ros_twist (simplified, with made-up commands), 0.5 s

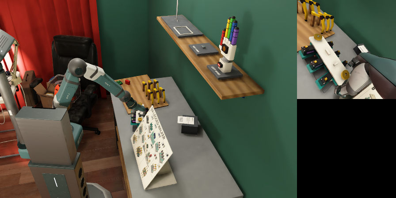R 297 -441 119, 0 11 -99, 38 -92 -10, 45, tips 15 6 125, 15 88 126, 6 44 74. Base. Camera -1068 -619 1258, 81 7 -58, 8 -100 0

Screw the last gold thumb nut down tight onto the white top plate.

twist: {linear: {x: -0.005, y: 0.009, z: 0.005}, angular: {x: 0.07, y: 0.09, z: 0.12}}
gripper: {position: 0.051}
thumb: {thumb_x: 0.000, thumb_y: -0.005, thumb_z: 0.000}
index: {index_x: 0.000, index_y: 0.003, index_z: 0.000}
middle: {middle_x: 0.000, middle_y: 0.000, middle_z: 0.000}
cmd_vel: {linear: {x: 0.000, y: 0.000}, angular: {z: 0.000}}
